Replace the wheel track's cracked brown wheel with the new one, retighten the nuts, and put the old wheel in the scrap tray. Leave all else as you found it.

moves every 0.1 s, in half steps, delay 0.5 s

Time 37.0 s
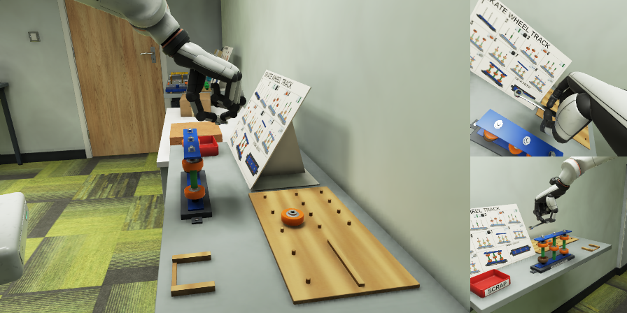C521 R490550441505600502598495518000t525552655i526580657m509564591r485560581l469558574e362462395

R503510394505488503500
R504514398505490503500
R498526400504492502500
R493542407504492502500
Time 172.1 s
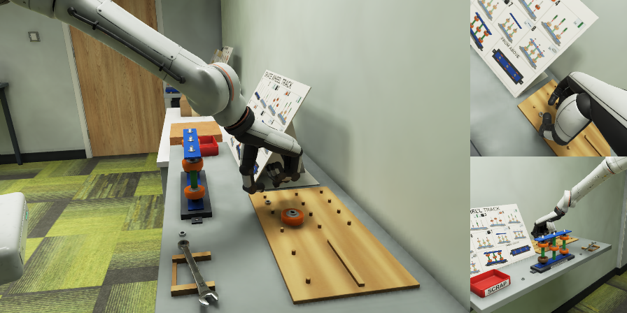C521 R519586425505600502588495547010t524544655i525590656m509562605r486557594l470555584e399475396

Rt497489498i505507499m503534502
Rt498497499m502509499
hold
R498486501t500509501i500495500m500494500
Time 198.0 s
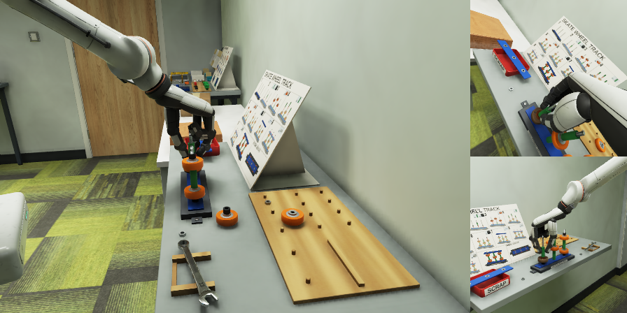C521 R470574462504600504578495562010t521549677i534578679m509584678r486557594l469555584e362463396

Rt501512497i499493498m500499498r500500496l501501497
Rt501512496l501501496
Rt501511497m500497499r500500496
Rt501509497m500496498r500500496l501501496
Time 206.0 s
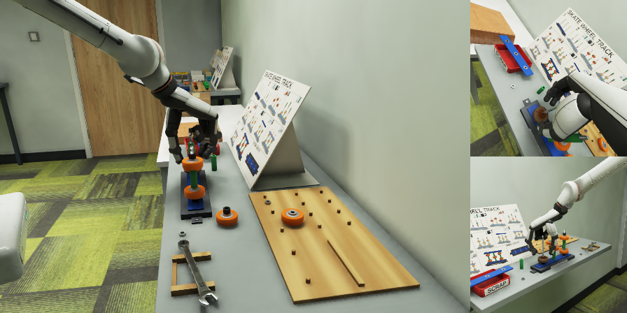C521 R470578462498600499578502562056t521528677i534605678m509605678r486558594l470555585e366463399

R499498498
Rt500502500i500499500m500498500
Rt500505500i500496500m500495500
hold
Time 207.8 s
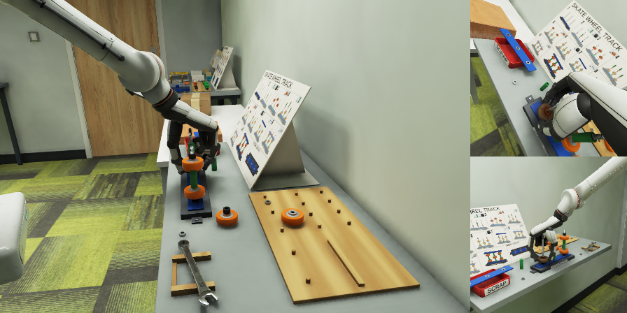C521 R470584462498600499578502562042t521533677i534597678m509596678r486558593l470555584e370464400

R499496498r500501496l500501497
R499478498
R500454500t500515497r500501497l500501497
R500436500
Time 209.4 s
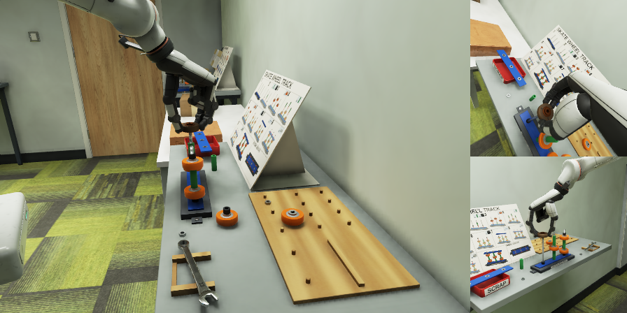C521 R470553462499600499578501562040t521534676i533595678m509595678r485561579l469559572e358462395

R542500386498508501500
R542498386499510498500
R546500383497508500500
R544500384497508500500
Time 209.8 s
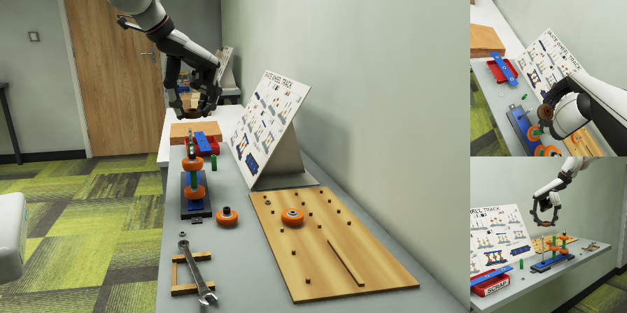C521 R474544452499600500580501560040t521534676i533595678m509595678r485561579l469559572e356462393

R545502386497508500500
R541514390497508500500
R538534399498508501500
R529566424500506500500
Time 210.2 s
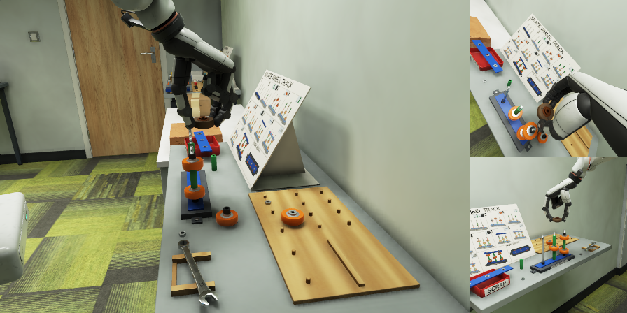C521 R483544428499600500583501555040t521534676i533595678m509595678r485561579l469559572e359462393

R517596451499504498500
R506614478
R499620496
R496612501
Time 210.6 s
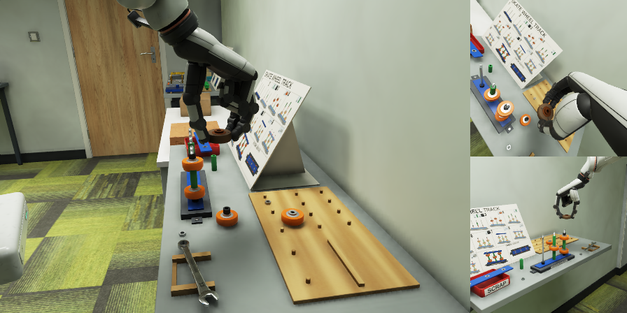C521 R493545403498600500586501550040t521534676i533595678m509595678r485561579l469559572e367463391

R494600502
R497576502
R497554502
R497536502
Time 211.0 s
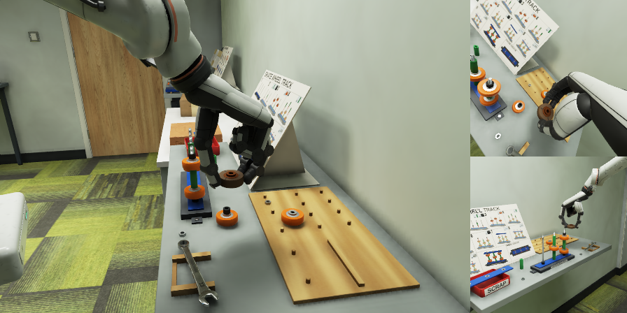C521 R498567390498600500588502548040t521534676i533595678m509595678r485561579l469559572e380466387

R497524502
R497512502
hold
hold
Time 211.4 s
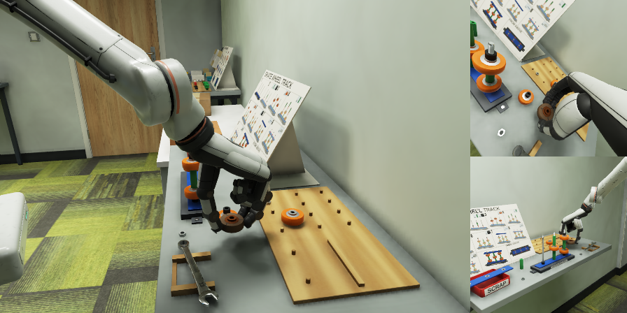C521 R498586390498600500588502548040t521534676i533595678m509595678r485561579l469559572e386469386

hold
hold
R498500501
hold
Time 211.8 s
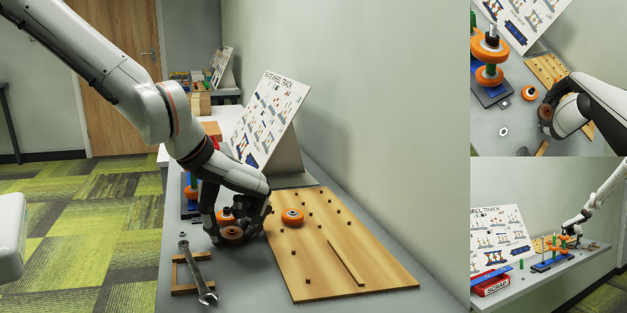C521 R498592391498600500588502548040t521534676i533595678m509595678r485561579l469559572e388470385

hold
R498500501t501512498i500495499m499493497
Rt500504499i500498500m500497499
R498498501t500499500i500501500m500501500
Rt500499500i500501500
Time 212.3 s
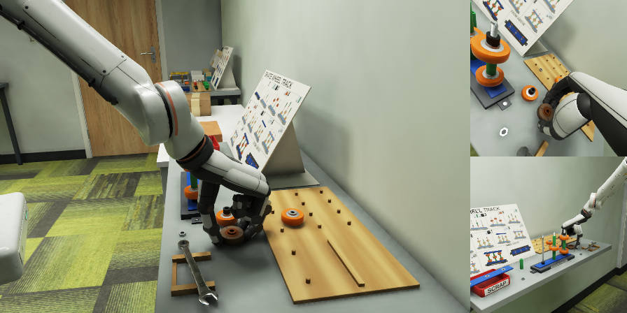C521 R498592391498600500588502548040t521534676i533595678m509595678r485561579l469559572e388470385

Rt500499500i500502500m500502500
Rt500498500i500503500m500503500
Rt500496500i500505500m500506500r500499501l500499501
Rt500495500i500506500m500508500r500500505l501498505
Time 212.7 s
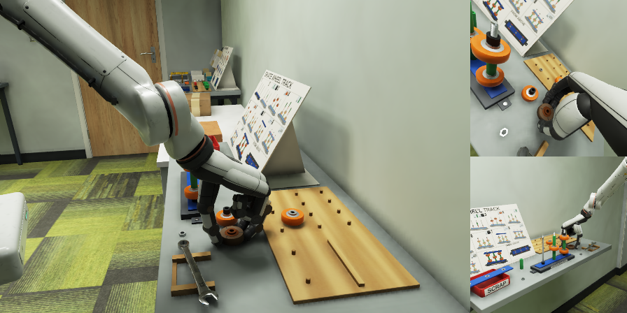C521 R498592391498600500588502548041t521533677i534596678m509595678r485561579l469559572e388470385

Rt500498500i500505500r500498505l501498504
Rr500498509l501498507
Rr500498507
Ri500501500r500501505l500500504
R497494500r500500503l501500502
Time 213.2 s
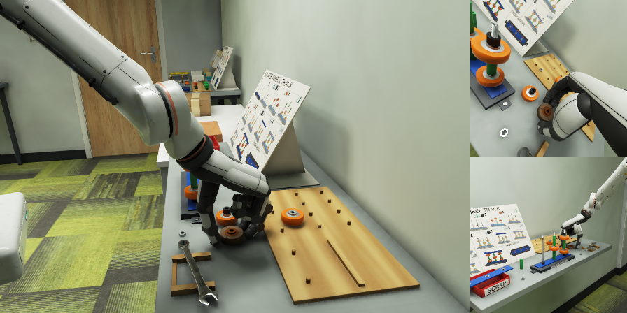C521 R498592391498600500588502548048t521530677i534600678m509599678r485560580l468559572e388470385

R499480498r500500503l501500502
R500464500l501500502
R502458503500496500500r500499502l500500502
R507460505500490500500r500499501l500499502
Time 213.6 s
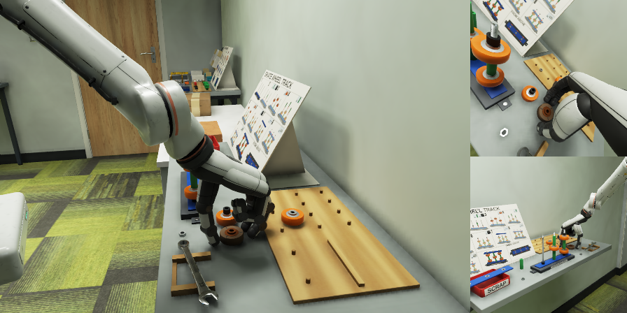C521 R498592391498600500588502548056t521527677i534605678m509605678r486558590l469556580e388470385

R516470508500478500500
R526482510500466500500
R534490514501456502500
R542492518501448502500
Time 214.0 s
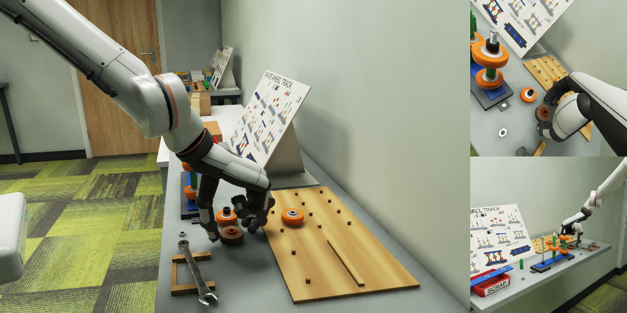C521 R498588391499600500588501548056t521528677i534605678m509605678r486558593l470556583e386469386

R553490522501442502500
R558490526503442500500
R562490528503450500500
R565488528503462500500
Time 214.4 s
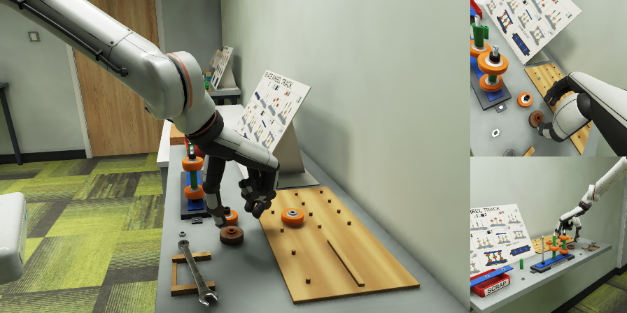C521 R502581393499600499579501561056t521528677i534605678m509605678r486557594l469555585e389470385

R562490528503472500500
R555494525502478499500
R542506521500486500500
R521524511500494500500
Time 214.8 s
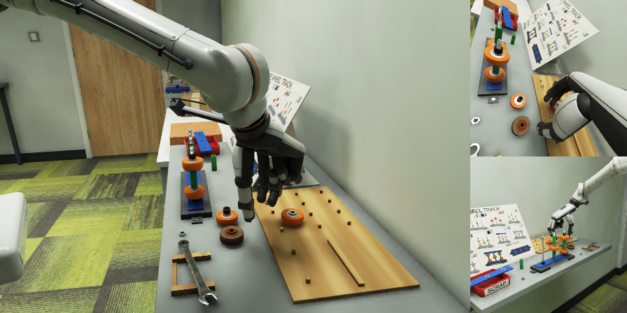C521 R513579397499600498546502589056t521528677i534605678m509605678r486557594l469555585e406481383

R508530504502498499500
R501516502
hold
hold
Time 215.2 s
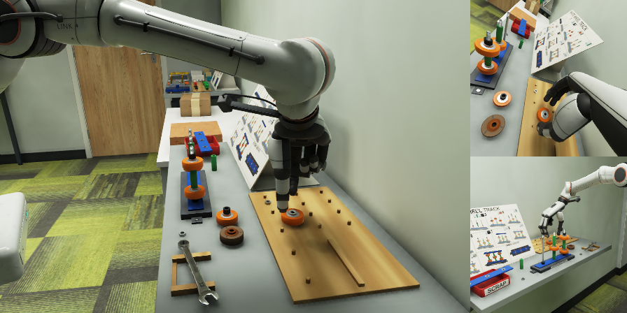C521 R527578404499600498522502598056t521528677i534605678m509605678r486557594l469555585e425501383

hold
hold
R498516501
R500532500499500498500
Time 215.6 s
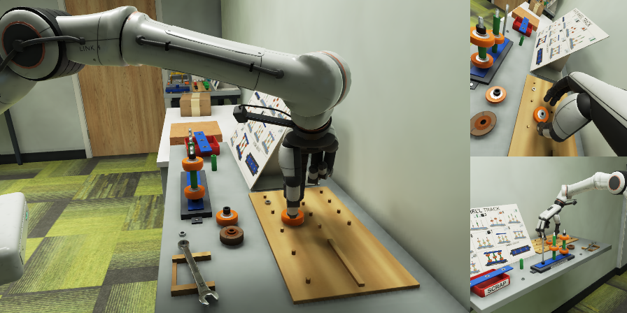C521 R530582405499600499520502598056t521528677i534605678m509605678r486557594l469555585e427503383

R500536500
R498526501
R497514500
hold
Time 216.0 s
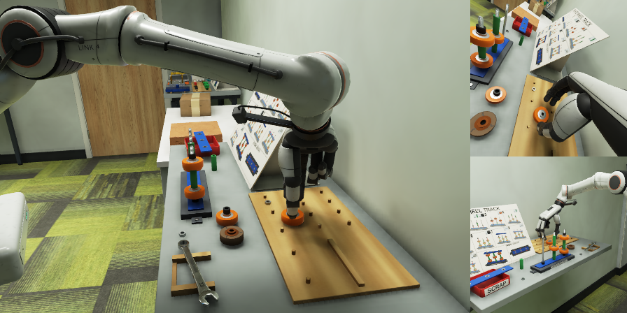C521 R530583405499600499520502598056t521528677i534605678m509605678r486557594l469555585e427503383

hold
R498498501
Rt500503500i500498500m500497500
Rt500505500i500496500m500495500
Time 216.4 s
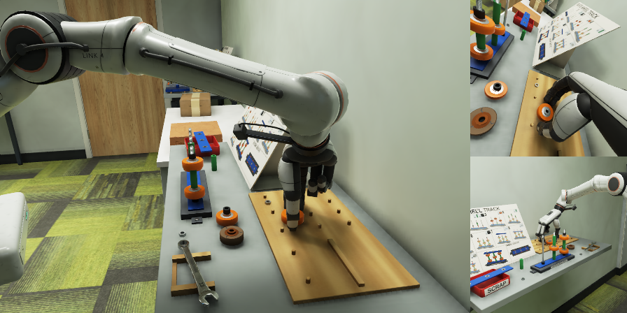C521 R530590405499600498520502598056t521528677i534605678m509605678r486557594l469555585e428505383

Rt500505500i500496500m500495500
Rt500504500i500496500m500495500
Rt500504500i500496500m500495500
Rt500504500i500496500m500495500
Rt500499500i500496500m500499500
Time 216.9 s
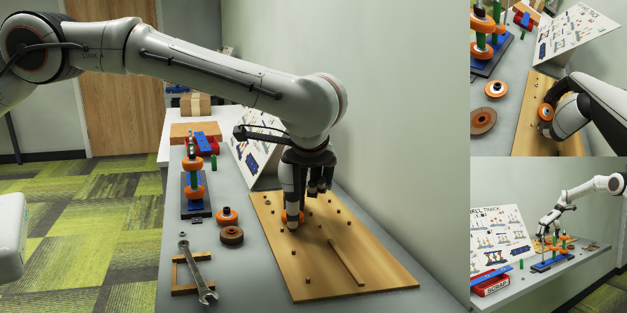C521 R530590405500600498520502598053t521529677i534604678m509604678r486557594l469555585e428505383

Ri500496500
Rt500505499i500499500m500497499r500500499
Rt501513497i499498499m500495498r500500496l501501497
Rt502518497i499496499m500493498l501501496
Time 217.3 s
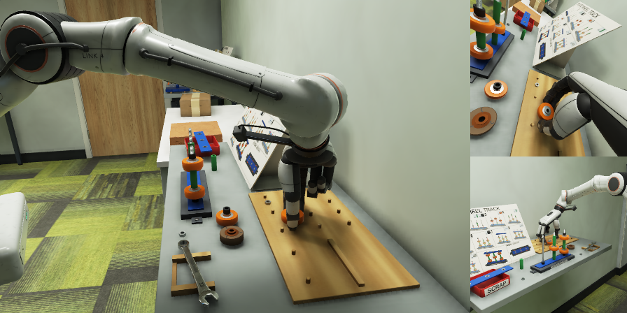C521 R530590405500600498520502598043t521534677i534599678m509598678r486557594l469555585e428505383

Ri499494499m500492498r500500496
Rr500500496l501501496
Rt501514497i499493498m500491497r500500496
Rr500501496l501501497
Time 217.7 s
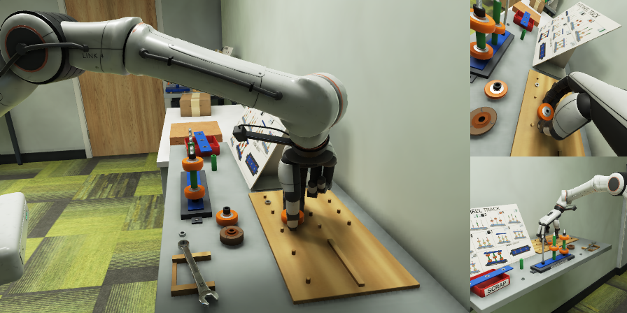C521 R530590405500600498520502598042t521533677i534597678m509597678r486557594l469555585e428505383

Rr500501496l500501497
hold
R497496500r500501496l500501497
R497482500
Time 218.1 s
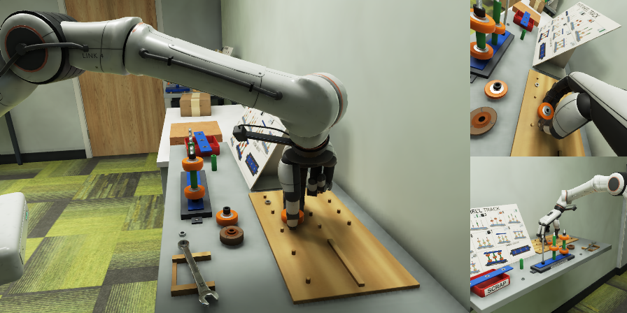C521 R530590405500600498520502598040t522536677i534597678m509597678r486557588l470557579e428505383

R497466502r499501497l500501497
R489456509
R476454521500502500500r499502499
R456454542500506500500
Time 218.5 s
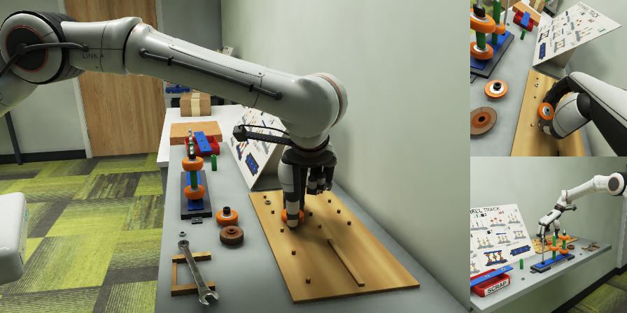C521 R530590405500600498520502598040t522536677i534597678m509597678r486558583l470558575e428505383

R436452561500508500500
R423450573500510500500
R418448577498512501500
R418448577500514503500
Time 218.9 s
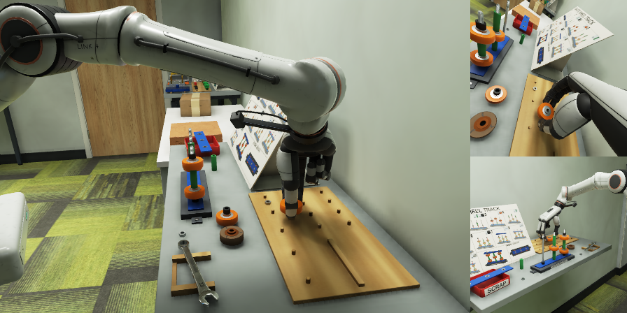C521 R528582407500600498521502598040t522536677i534597678m509597678r486559580l469559572e425500384

R416446578501518502500
R418448577500524500500
R418448577500528500500
R418446580501534502500
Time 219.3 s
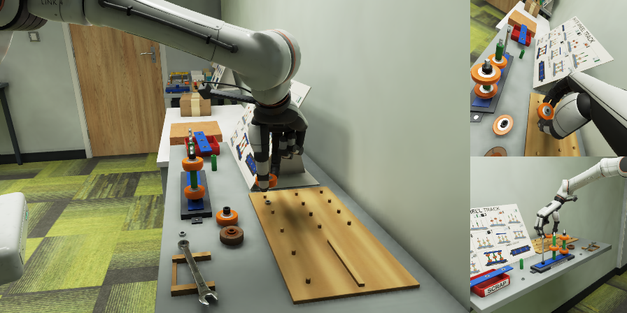C521 R512572422500600498529502596040t522536677i534597678m509597678r485560580l469559572e408481391

R418448577500536500500
R423452570500536500500
R431456564500536500500
R442464556500530500500
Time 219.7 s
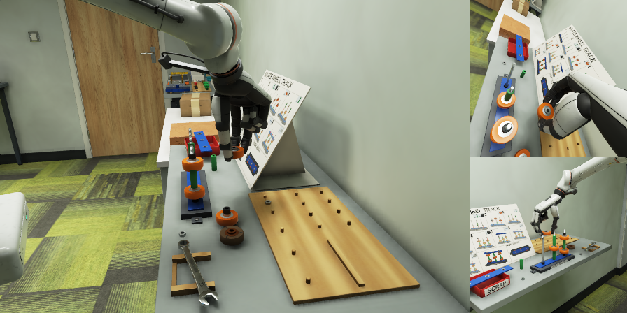C521 R497562437500600498543502590040t522536677i534597678m509597678r485560580l469559572e392471395

R452472545501524502500
R467496529501516502500
R483518514501508502500
R494522505
